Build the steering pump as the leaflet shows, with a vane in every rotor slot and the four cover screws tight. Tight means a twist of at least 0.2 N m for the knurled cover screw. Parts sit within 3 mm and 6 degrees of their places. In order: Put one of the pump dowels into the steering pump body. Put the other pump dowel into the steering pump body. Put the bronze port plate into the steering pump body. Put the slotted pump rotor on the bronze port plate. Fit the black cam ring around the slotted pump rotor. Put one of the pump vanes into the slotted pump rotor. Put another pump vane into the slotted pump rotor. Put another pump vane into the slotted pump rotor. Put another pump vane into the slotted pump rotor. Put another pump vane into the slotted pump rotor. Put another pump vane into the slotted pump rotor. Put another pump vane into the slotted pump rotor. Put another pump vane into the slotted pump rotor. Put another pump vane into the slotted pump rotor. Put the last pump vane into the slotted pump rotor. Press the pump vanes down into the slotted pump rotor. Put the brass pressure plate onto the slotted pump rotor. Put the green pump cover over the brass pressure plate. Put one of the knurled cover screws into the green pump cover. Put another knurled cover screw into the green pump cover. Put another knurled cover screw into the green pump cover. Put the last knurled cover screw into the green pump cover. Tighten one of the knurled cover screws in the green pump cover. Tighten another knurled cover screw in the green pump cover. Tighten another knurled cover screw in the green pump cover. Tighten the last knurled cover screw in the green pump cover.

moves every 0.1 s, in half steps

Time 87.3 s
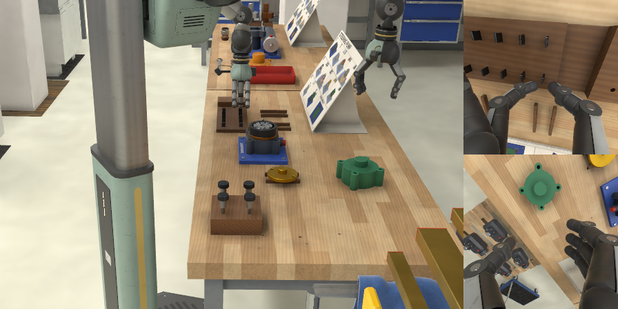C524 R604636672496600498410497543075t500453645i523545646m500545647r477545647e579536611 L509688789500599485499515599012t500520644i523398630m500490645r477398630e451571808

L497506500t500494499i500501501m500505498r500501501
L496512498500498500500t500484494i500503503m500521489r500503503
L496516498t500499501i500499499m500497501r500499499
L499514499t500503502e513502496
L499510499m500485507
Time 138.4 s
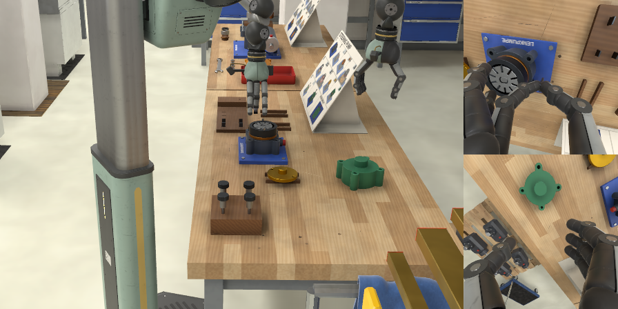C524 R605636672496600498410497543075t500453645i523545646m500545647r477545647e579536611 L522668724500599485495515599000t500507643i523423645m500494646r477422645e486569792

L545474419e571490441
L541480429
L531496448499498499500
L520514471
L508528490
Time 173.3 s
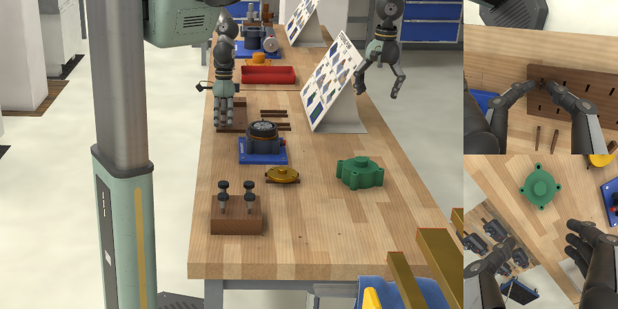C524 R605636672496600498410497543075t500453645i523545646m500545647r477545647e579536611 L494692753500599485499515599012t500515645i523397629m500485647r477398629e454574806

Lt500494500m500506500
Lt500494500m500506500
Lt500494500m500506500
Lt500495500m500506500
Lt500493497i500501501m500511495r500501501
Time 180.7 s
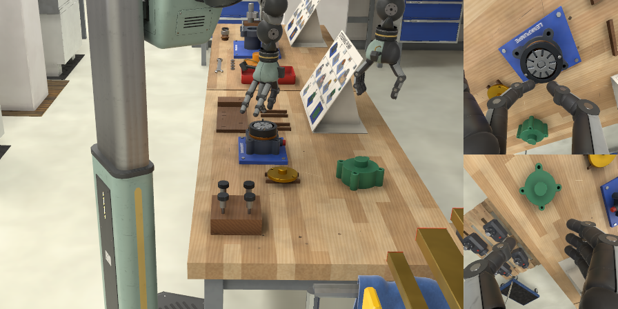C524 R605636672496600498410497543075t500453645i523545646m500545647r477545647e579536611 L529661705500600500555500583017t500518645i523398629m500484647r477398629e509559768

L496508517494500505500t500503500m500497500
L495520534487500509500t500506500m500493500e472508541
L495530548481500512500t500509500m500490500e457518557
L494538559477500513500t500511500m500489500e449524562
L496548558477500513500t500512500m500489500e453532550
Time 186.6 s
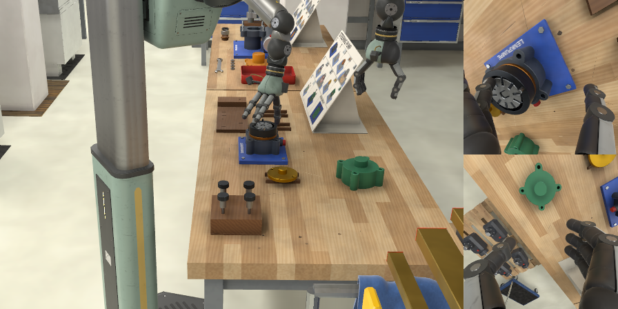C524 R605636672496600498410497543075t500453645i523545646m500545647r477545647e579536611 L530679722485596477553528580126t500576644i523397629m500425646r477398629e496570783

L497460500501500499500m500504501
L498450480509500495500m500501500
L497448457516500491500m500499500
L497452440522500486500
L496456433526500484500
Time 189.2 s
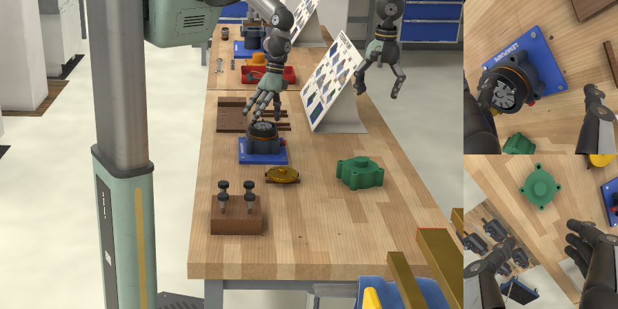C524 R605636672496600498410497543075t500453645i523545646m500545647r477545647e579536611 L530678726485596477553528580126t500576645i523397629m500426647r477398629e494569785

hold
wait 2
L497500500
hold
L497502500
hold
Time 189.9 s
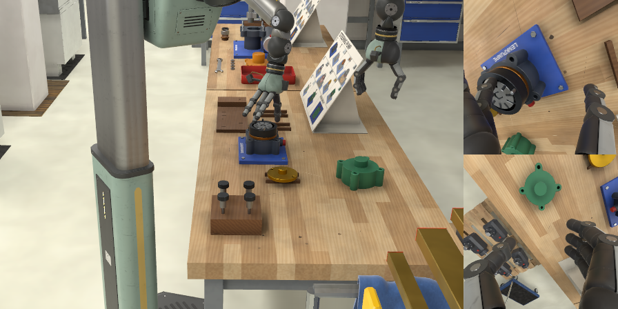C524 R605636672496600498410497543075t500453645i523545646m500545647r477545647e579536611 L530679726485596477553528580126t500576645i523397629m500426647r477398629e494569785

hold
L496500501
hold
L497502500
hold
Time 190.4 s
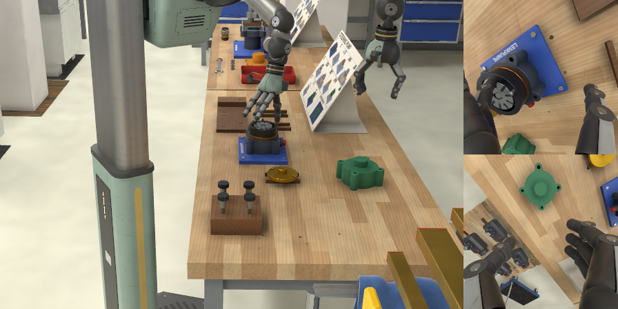C524 R605636672496600498410497543075t500453645i523545646m500545647r477545647e579536611 L530679726485596477553528580126t500576645i523397629m500425646r477398629e494570785

hold
L499498499
L500500497
L501500499
L501500499
L501500499
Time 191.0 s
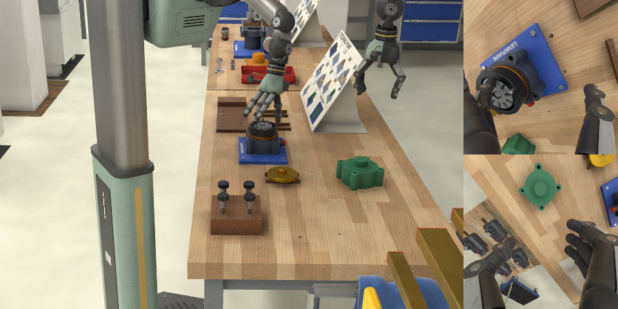C524 R605636672496600498410497543075t500453645i523545646m500545647r477545647e579536611 L531679726485596477553528580126t500576645i523397629m500425646r477398629e495570784

hold
L500500500m500502501
hold
L499500501m500503501
hold
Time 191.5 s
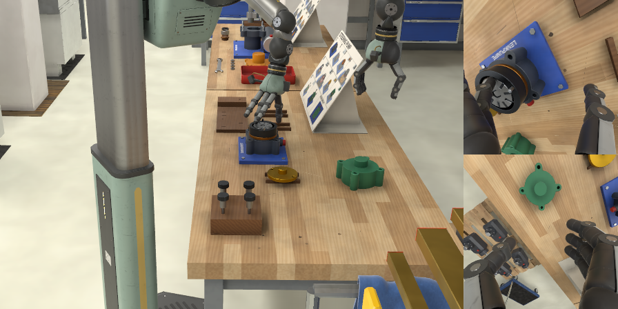C524 R605636672496600498410497543075t500453645i523545646m500545647r477545647e579536611 L531679726485596477553528580126t500576645i523397629m500424646r477398629e495570784

hold
L499500501m500504502
hold
Lm500505502
L499502501
hold
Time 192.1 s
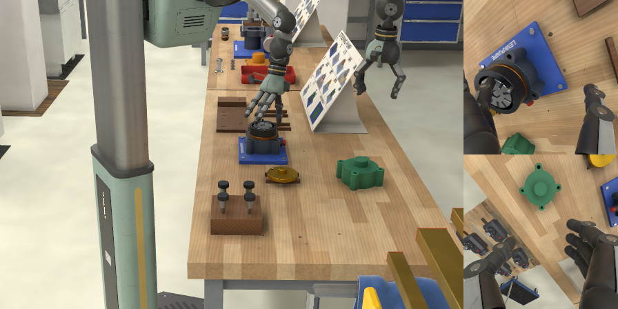C524 R605636672496600498410497543075t500453645i523545646m500545647r477545647e579536611 L531680726484596477553528580126t500576645i523397629m500424646r477398629e495570784

Lm500506502
L499502501
Lm500507502
L500502503m500507503
Lm500508503
L498502504
Lm500509504
Lm500510504
hold
Lm500511504
hold
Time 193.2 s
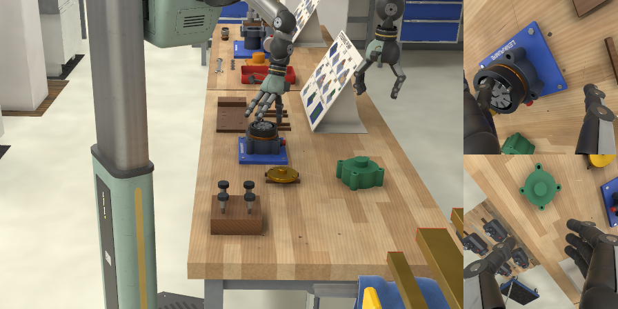C524 R605636672496600498410497543075t500453645i523545646m500545647r477545647e579536611 L532680726484596476553529580126t500576645i523397629m500424646r477398629e495570784

Lm500512504
L500502503
Lm500512504
L500502506m500512504
hold
Lm500513504
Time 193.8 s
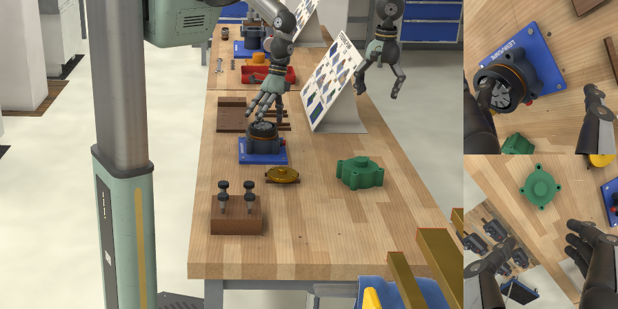C524 R605636672496600498410497543075t500453645i523545646m500545647r477545647e579536611 L532680726484596476553529580126t500576645i523397629m500425646r477398629e495570784

hold
hold
Lm500513505
hold
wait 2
L499486499m500514504
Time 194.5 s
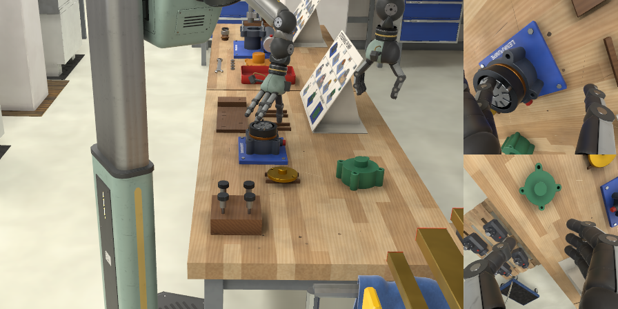C524 R605636672496600498410497543075t500453645i523545646m500545647r477545647e579536611 L532680726484596476553529580126t500576645i523397629m500425646r477398629e495570784

L499470493506500497500
L494460473512500492500
L490454450519500488500m500494498
L487450431522500486500m500489497
L486452424525500486500m500489497
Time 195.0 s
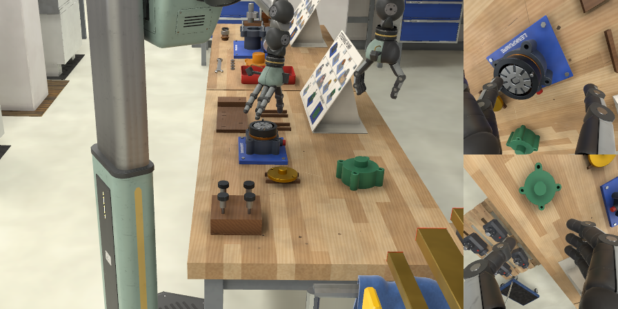C524 R605636672496600498410497543075t500453645i523545646m500545647r477545647e579536611 L531669717492599488555514582126t500576645i523397629m500432649r477398629e500564780

L488458433522500486500
L492464446518502490500
L494478473510500493500
L496492493
hold
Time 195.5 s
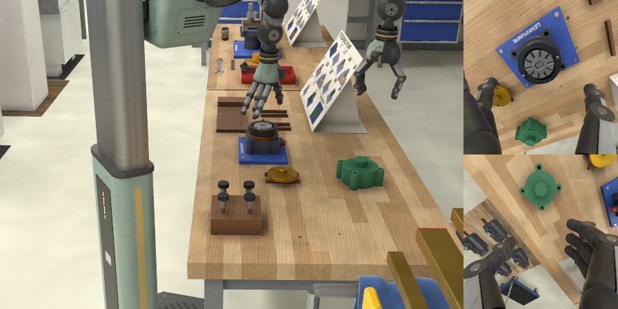C524 R605636672496600498410497543075t500453645i523545646m500545647r477545647e579536611 L529662705501600501555498583126t500576645i523397629m500426647r477398629e509560768

hold
L507510520494500505500
L519522539487500509500e474506540
L531532558481500512500
L539538570479500513500
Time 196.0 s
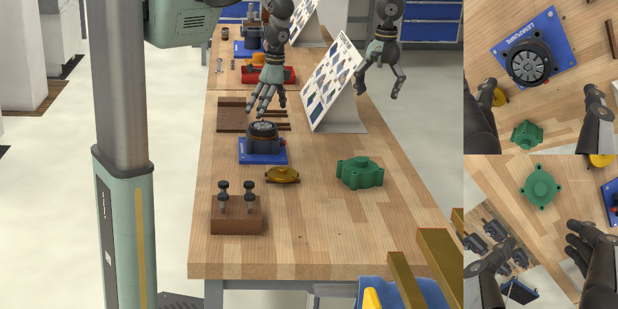C524 R605636672496600498410497543075t500453645i523545646m500545647r477545647e579536611 L534666713494600493555509583126t500576645i523397629m500426647r477398629e504562775

L539542570478500512500
L535540563480500510500
L525536545485500508500
L513530526493500504500
L504518510497500503500
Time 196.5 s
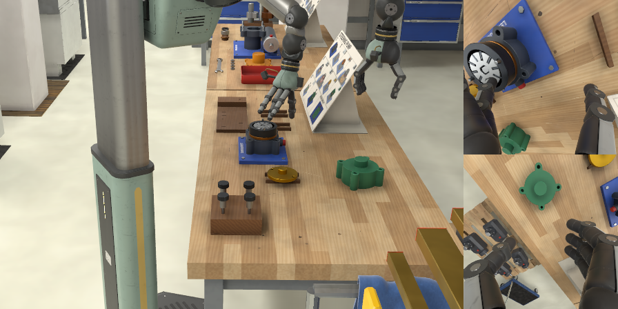C524 R605636672496600498410497543075t500453645i523545646m500545647r477545647e579536611 L542677727485596478553527580126t500576645i523397629m500426647r477398629e500568779

L500504503
hold
hold
L497500500
L499502499
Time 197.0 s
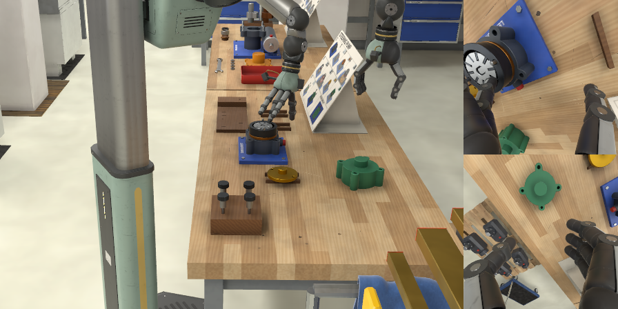C524 R605636672496600498410497543075t500453645i523545646m500545647r477545647e579536611 L542678727484596477553527580126t500576645i523397629m500426647r477398629e500569778

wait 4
L497500500
hold
L497500500
hold
L497500500
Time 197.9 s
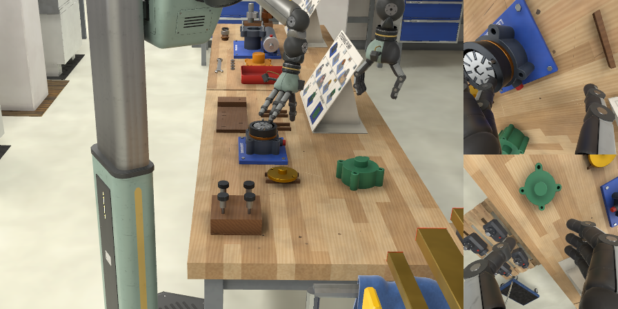C524 R605636672496600498410497543075t500453645i523545646m500545647r477545647e579536611 L543678727484596478553527580126t500576645i523397629m500426647r477398629e501569778

hold
L496500501
L496500501
hold
L497500500
L496502498
L495502497
L493500495
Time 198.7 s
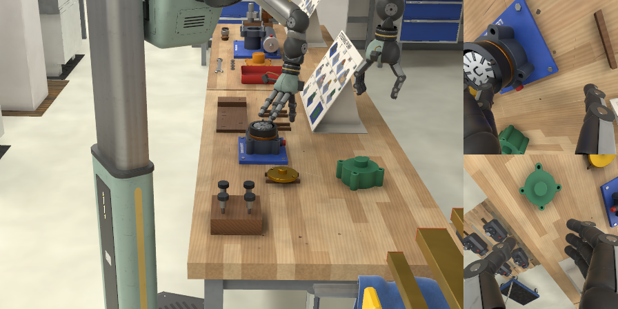C524 R605636672496600498410497543075t500453645i523545646m500545647r477545647e579536611 L542679726484596477553527580126t500576645i523397629m500426647r477398629e501570778

L493500495
L493500498
L494500500
hold
hold
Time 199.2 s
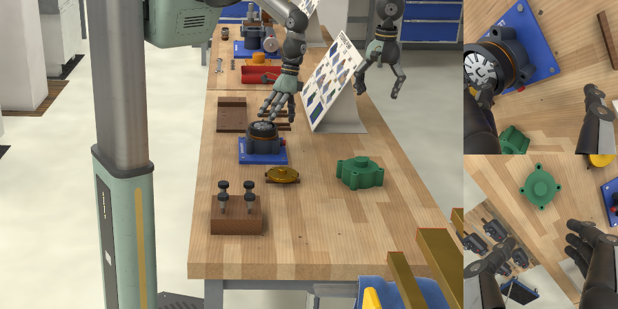C524 R605636672496600498410497543075t500453645i523545646m500545647r477545647e579536611 L542679726484596477553528580126t500576645i523397629m500426647r477398629e500570778

L496482498501500499500m500501499
L495466491503500497500
L483458469509500492500
L466454447516500488500m500499500
L454450431522500486500
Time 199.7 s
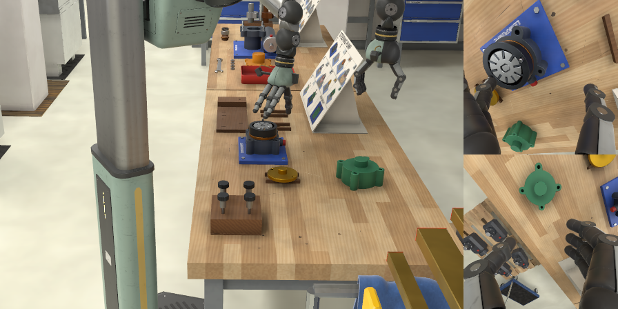C524 R605636672496600498410497543075t500453645i523545646m500545647r477545647e579536611 L537670718491599486554517582126t500576644i523397629m500426646r477398629e501566779

L452450425523500484500
L457460434521500487500
L466470450516500491500e535478452
L479482473509500495500
hold
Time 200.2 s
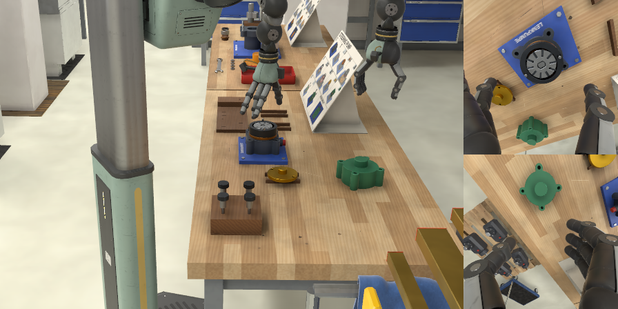C524 R605636672496600498410497543075t500453645i523545646m500545647r477545647e579536611 L529661704501600500555499583126t500576644i523397629m500426646r477398629e509560768

L497498503
hold
L500500503
L510510518494500503500
L521522538488500508500
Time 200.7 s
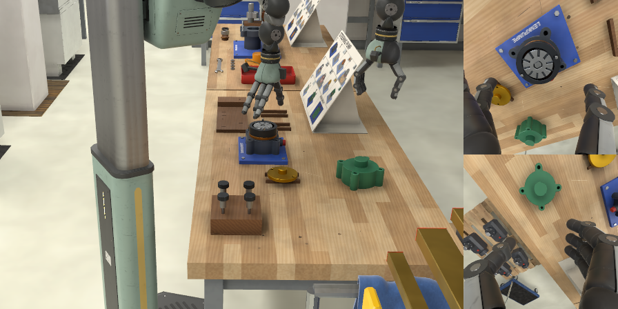C524 R605636672496600498410497543075t500453645i523545646m500545647r477545647e579536611 L531663707499600497555503583126t500576645i523397629m500426646r477398629e508561770

L528534558481500512500
L534540571478500514500
L536542573479502513500
L531542564481500512500
L522538542485500508500
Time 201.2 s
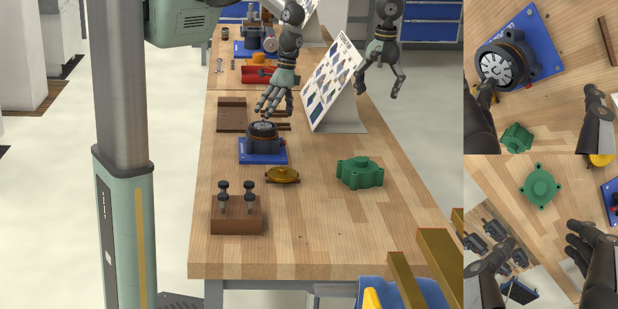C524 R605636673496600498410497543075t500453645i523545646m500545647r477545647e579536611 L540674725486597479553525581126t500576644i523397629m500426646r477398629e500567779

L512530522493500504500
L502514509
L497504503
hold
hold
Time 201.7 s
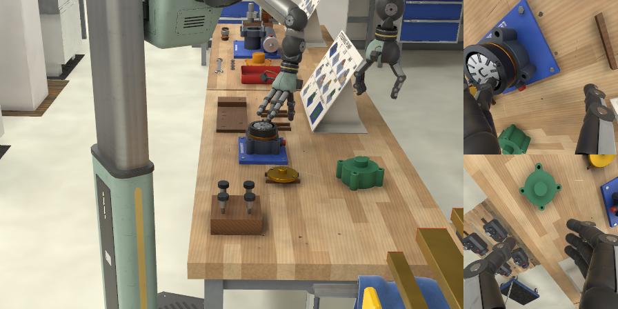C524 R605636672496600498410497543075t500453645i523545646m500545647r477545647e579536611 L541678726485596477553527580126t500576644i523397629m500426646r477398629e499570779

L496500498
L495504497
hold
L496500498
hold
hold
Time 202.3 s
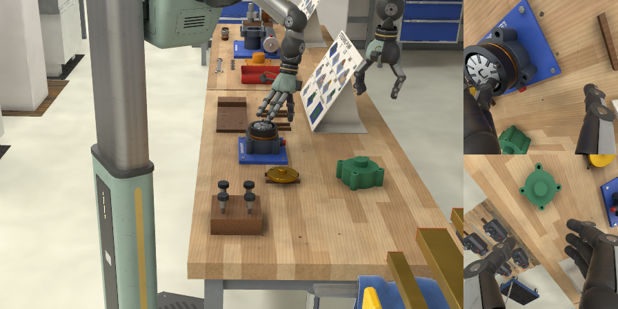C524 R605636672496600498410497543075t500453645i523545646m500545647r477545647e579536611 L541678726485596477553527580126t500576644i523397629m500426646r477398629e499571779

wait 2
L499500501
hold
L497500500
L497500500
L497502500
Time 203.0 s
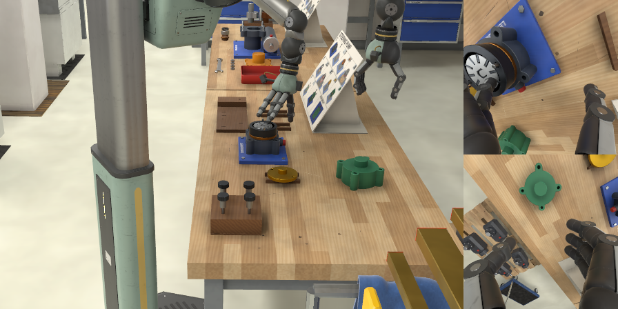C524 R605636672496600498410497543075t500453645i523545646m500545647r477545647e579536611 L541679726485596477553527580126t500576644i523397629m500426646r477398629e500571779

hold
hold
L496500501
Lm500501501
L496500498
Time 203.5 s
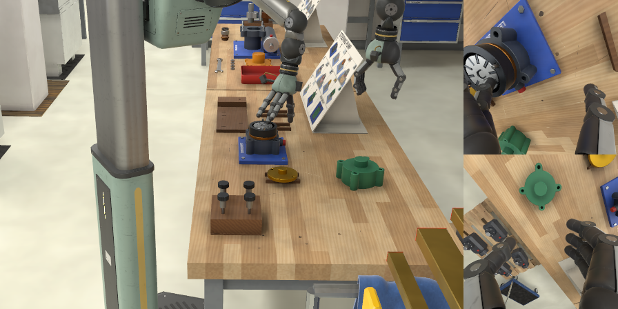C524 R605636672496600498410497543075t500453645i523545646m500545647r477545647e579536611 L541679726485596477553527580126t500576644i523397629m500425646r477398629e500571779

L495500497
hold
L493500498m500503501
L493500498
L493500498
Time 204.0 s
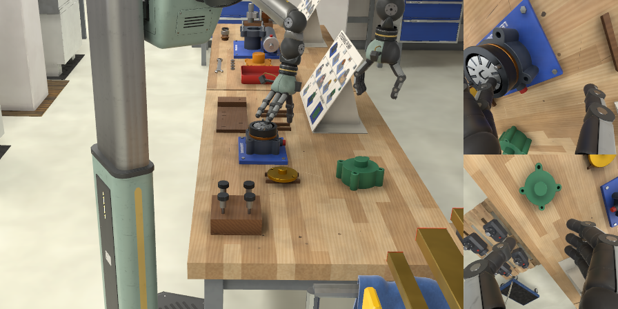C524 R605636672496600498410497543075t500453645i523545646m500545647r477545647e579536611 L540679725485596477553528580126t500576644i523397629m500426647r477398629e499571779

L493500498500500500500
L493502498
hold
hold
L496484498
L492468491503500497500
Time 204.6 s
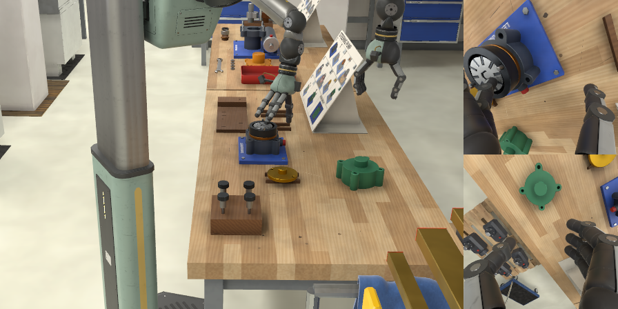C524 R605636672496600498410497543075t500453645i523545646m500545647r477545647e579536611 L540678724484596477553528580126t500576644i523397629m500427647r477398629e499571779

L483458472510500491500m500499500
L470454449518500487500
L461450433522500486500
L459450427525500486500
L465458437521500487500
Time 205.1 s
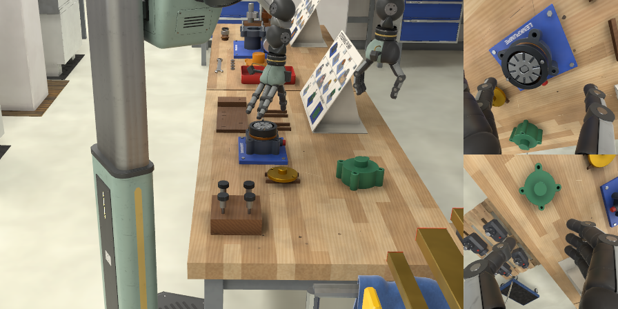C524 R604636672496600498410497543075t500453645i523545646m500545647r477545647e579536611 L532666711496600492555509583126t500576644i523397629m500426647r477398629e504565775

L471466450518500490500e540466448
L483482475509500495500e528468462
Le509486486
L497498503
hold
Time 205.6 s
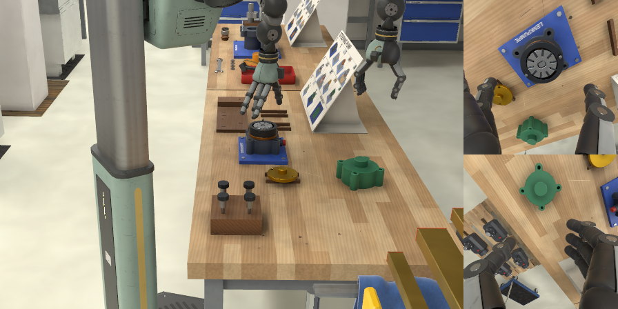C524 R605636672496600498410497543075t500453645i523545646m500545647r477545647e579536611 L529661704501600500555499583126t500576644i523397629m500426647r477398629e509559768

L497500503
L503510516496500504500
L511524533488500508500
L519534551481500512500
L522540563477500513500
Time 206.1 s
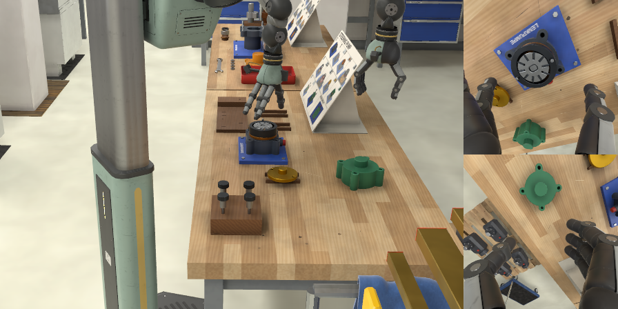C524 R605636672496600498410497543075t500453645i523545646m500545647r477545647e579536611 L532666711495600492555509583126t500576644i523397629m500426647r477398629e504562775

L524544562477500513500
L520542552481500512500
L512536532488500508500
L505530517493500504500
L500516506
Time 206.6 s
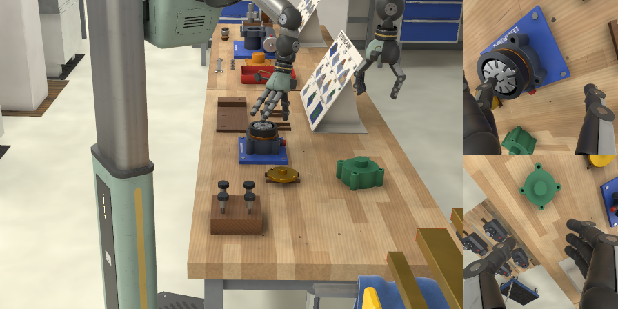C524 R605636672496600498410497543075t500453645i523545646m500545647r477545647e579536611 L536676722485596478553527580126t500576644i523397629m500426647r477398629e499569780

L499504501500500500500
hold
hold
hold
L497500500
hold
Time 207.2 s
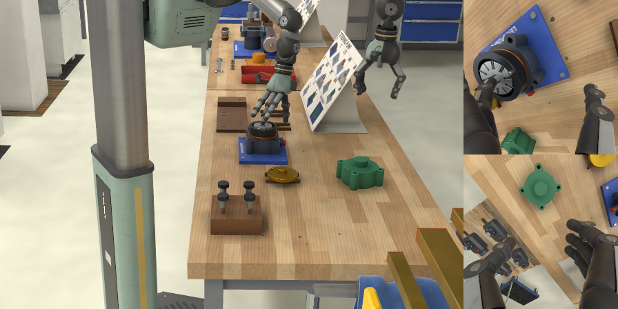C524 R605636672496600498410497543075t500453645i523545646m500545647r477545647e579536611 L537678722485596477553527580126t500576644i523397629m500426647r477398629e499570780

L496502501
hold
L497502500
hold
L497502500
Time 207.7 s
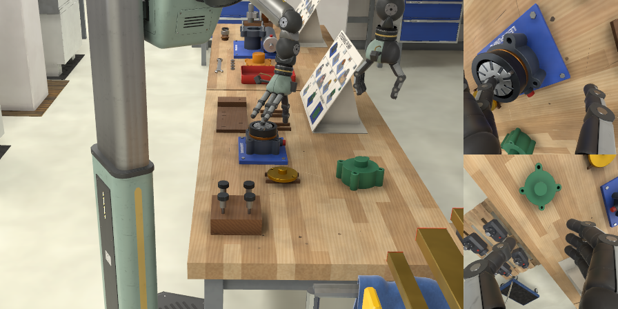C524 R605636672496600498410497543075t500453645i523545646m500545647r477545647e579536611 L537679722485596477553527580126t500576644i523397629m500426647r477398629e499570780

hold
hold
L499500501
L500502503
L500502503
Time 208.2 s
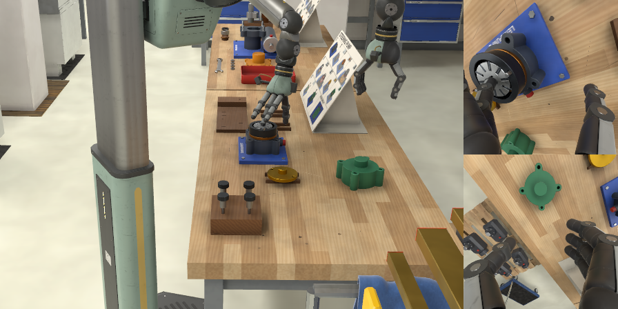C524 R605636672496600498410497543075t500453645i523545646m500545647r477545647e579536611 L537679722485596477553527580126t500576644i523397629m500425647r477398629e499571779

L500502503
L500502503
L500502503m500502500
L500500503
L500500503m500504501
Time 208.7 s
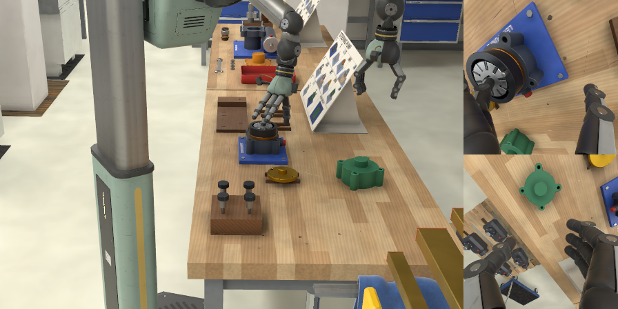C524 R605636672496600498410497543075t500453645i523545646m500545647r477545647e579536611 L537680723485596477553528580126t500576644i523397629m500423645r477398629e499571779

L500500503m500505502
hold
Lm500506502
hold
Lm500507503
L500500503m500507503
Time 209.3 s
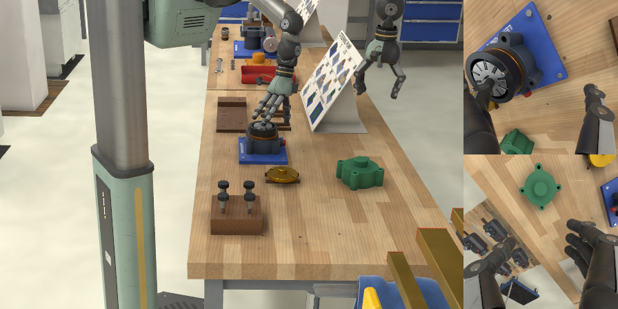C524 R605636672496600498410497543075t500453645i523545646m500545647r477545647e579536611 L538680723485596477553528580126t500576644i523397629m500423645r477398629e499571779

Lm500508503
L501500504
L501502504m500509504
L501502504m500510504
hold
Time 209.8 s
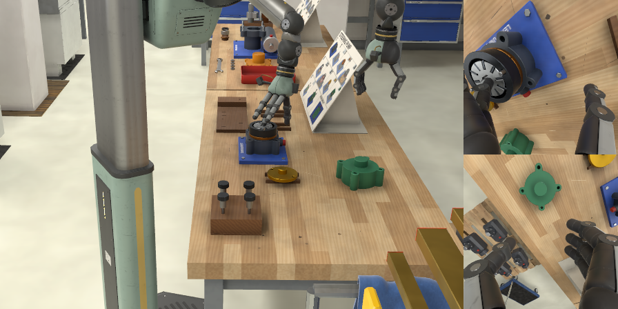C524 R605636672496600498410497543075t500453645i523545646m500545647r477545647e579536611 L538680724484596477554528580126t500576644i523397629m500422645r477398629e499571779

Lm500512505
Lm500513505
Lm500514505
L500502503m500515505
L500504503
Lm500516505
L500504503m500517506
L500506503
Lm500518506
Lm500519506
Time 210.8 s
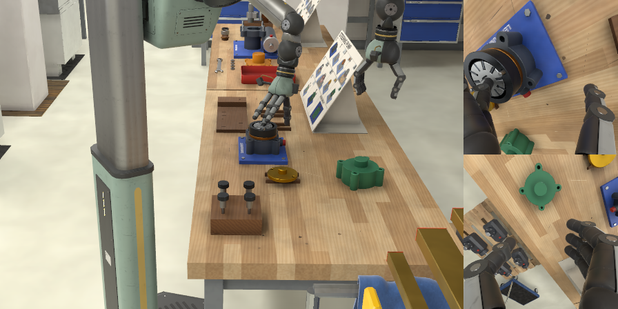C524 R605636672496600498410497543075t500453645i523545646m500545647r477545647e579536611 L538681723484596476554529579126t500576644i523397629m500422645r477398629e499572779

L501506504m500520507
Lm500521507
L503504506
L504504504m500523507
hold
Lm500524507
Lm500525507
Lm500526508
L503506506m500526508
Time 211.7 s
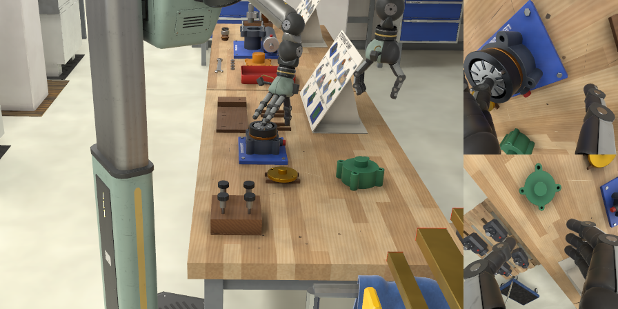C524 R604636672496600498410497543075t500453645i523545646m500545647r477545647e579536611 L538681723484596476554529579126t500576644i523397629m500422645r477398629e499572778

Lm500527508
Lm500528508
L504506507m500529508
hold
Lm500530508
Lm500531508
Lm500532508
hold
Lm500533508
Lm500534508
hold
Lm500535508
Lm500535508
Lm500536508
hold
Lm500537508
Lm500538508
hold
Lm500538507
L505508509m500539507
hold
Lm500539507
